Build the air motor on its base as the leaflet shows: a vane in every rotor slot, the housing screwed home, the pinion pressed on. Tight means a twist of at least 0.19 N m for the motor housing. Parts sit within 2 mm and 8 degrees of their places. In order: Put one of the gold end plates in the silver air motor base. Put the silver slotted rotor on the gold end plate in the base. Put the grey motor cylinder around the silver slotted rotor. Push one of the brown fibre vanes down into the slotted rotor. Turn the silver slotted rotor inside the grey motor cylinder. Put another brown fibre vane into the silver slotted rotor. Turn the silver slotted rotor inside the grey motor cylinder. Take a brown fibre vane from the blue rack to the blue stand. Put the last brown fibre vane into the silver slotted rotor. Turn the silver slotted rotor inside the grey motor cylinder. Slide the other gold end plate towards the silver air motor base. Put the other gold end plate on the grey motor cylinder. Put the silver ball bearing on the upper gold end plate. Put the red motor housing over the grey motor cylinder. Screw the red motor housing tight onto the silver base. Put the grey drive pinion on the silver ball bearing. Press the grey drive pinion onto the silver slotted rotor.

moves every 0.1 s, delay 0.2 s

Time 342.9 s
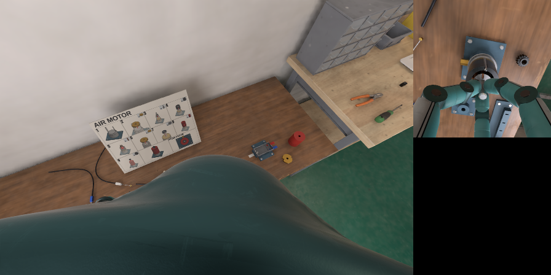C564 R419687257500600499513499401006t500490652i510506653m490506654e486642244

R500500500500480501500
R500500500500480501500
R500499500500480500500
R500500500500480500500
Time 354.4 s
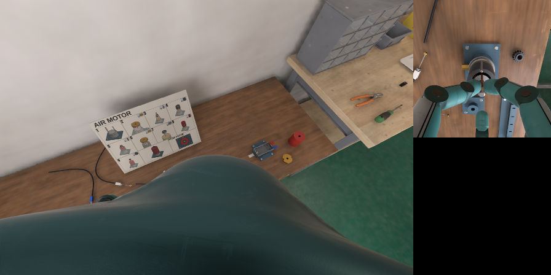C564 R421682258500600500491500400028t500490652i509505652m460523652e484641244

R499502499
R497503498500499500500
R496504498
R497504499
R499504500
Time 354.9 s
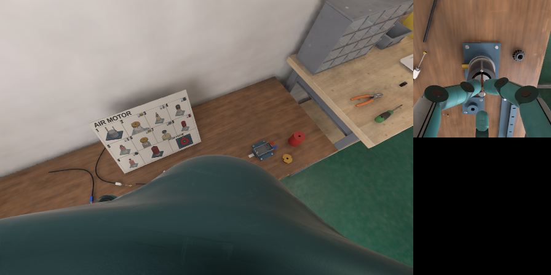C564 R421682257500600500492500400028t500490652i509505652m460523652e483641244

R500504500
hold
hold
hold
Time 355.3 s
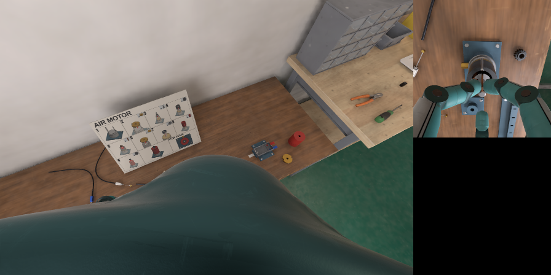C564 R420684257500600500492500400028t500490652i509505652m460523652e483641244

R500502500
R500503500
R500504500
R500503500
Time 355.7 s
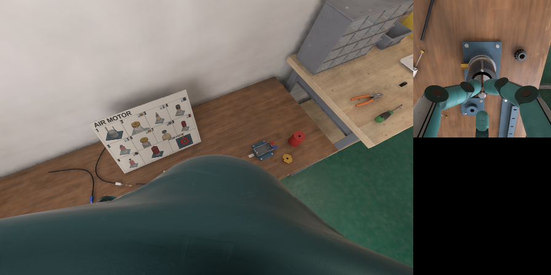C564 R420685257500600500492500400028t500490652i509505652m460523652e483641244

R500504500
R500503500
R500502500
hold
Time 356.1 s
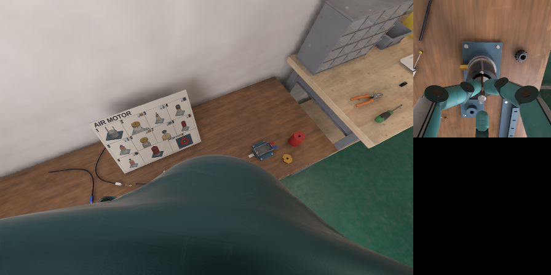C564 R420686257500600500492500400028t500490652i509505652m460523652e483641244

hold
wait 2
Rt500493500i505503500m506497501
hold
Rt500494500i505503500m506497501
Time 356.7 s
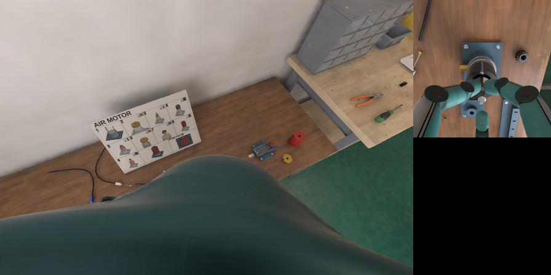C564 R420687257500600500492500400028t500489652i509505652m460523653e483641244

Rm507496500
Rm507496500
Rm507496500
Rm507496499
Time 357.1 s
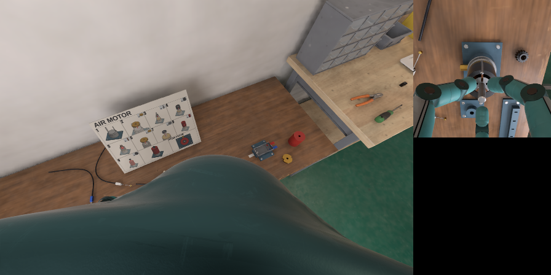C564 R420687257500600500492500400031t500482652i515508652m468518653e483641244

Rm507496499
Rm506496499
hold
hold
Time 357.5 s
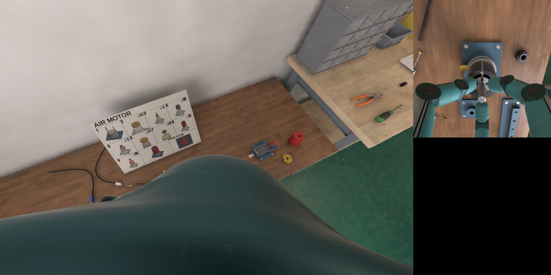C564 R420687257500600500492500400025t500482652i515509652m477514653e483641244

R498500499
R497500499500501500500
R496500499
R497499499500501500500
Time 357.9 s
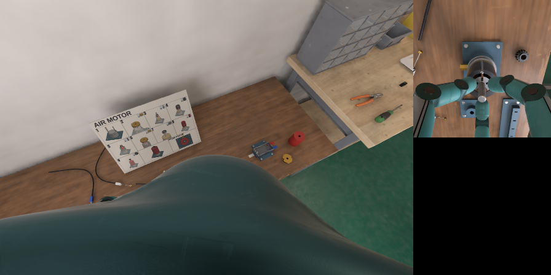C564 R420687257500600500492500400023t500482652i515509652m480512652e483641244

R498499499500501500500
hold
hold
Rt500507500i495497500m505497501
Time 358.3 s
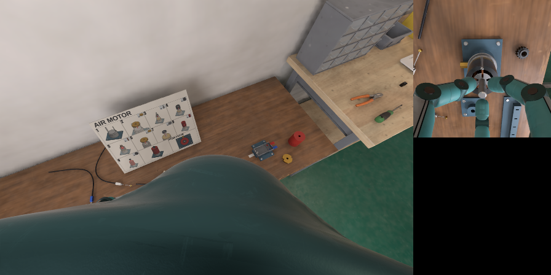C564 R419686256500600500490500400023t500482652i515509652m480512652e482641244

hold
Rt500506500
Ri497498500m505497501
Rt500503500i496498500m505497500
Rt500504499i495497499m506496499
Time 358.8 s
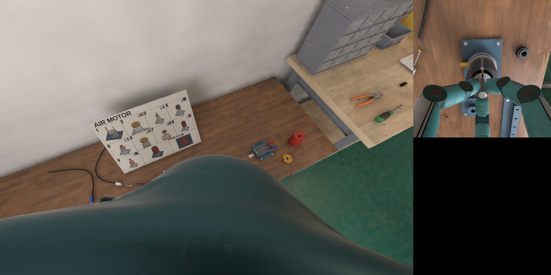C564 R419686256500600500490500400013t500488653i511506653m484509653e482641244

Rt500505499i494497499
Rt500505498i493496498
R500501500t500505497i492495496m504498499
Rt500505496i493496496m506497498
